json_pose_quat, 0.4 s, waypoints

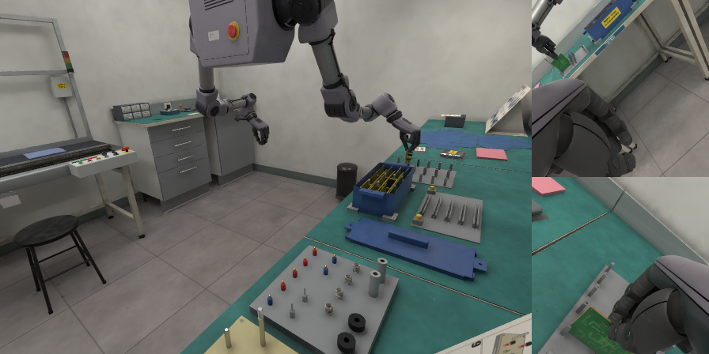R 559 -393 93, 1 -5 -100, 9 -99 5, 0, tips 15 42 123, 21 53 125, 5 52 125, -11 40 60, -27 38 55. L 408 324 72, 5 -9 -99, 10 99 -9, 8, tips 15 -35 124, 21 -58 125, 5 -58 125, -11 -40 66, -27 -38 59. Base. Camera -670 -659 427, 69 62 -36, 65 -76 -6
{"right": {"position": [0.559, -0.393, 0.093], "rotation": [0.025, 0.999, 0.047, 0.003], "gripper": 0.000, "thumb": [0.015, 0.042, 0.123], "index": [0.021, 0.053, 0.125], "middle": [0.005, 0.052, 0.125], "ring": [-0.011, 0.040, 0.060], "little": [-0.027, 0.038, 0.055]}, "left": {"position": [0.408, 0.324, 0.072], "rotation": [0.026, 0.050, 0.997, -0.046], "gripper": 0.008, "thumb": [0.015, -0.035, 0.124], "index": [0.021, -0.058, 0.125], "middle": [0.005, -0.058, 0.125], "ring": [-0.011, -0.040, 0.066], "little": [-0.027, -0.038, 0.059]}, "base": [0.000, 0.000, 0.000]}

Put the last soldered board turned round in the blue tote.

{"right": {"position": [0.559, -0.393, 0.114], "thumb": [0.020, 0.074, 0.106], "index": [0.020, 0.037, 0.116], "middle": [0.005, 0.034, 0.114], "ring": [-0.011, 0.041, 0.058], "little": [-0.027, 0.038, 0.053]}, "left": {"thumb": [0.015, -0.036, 0.124], "index": [0.021, -0.059, 0.125], "little": [-0.028, -0.038, 0.059]}}
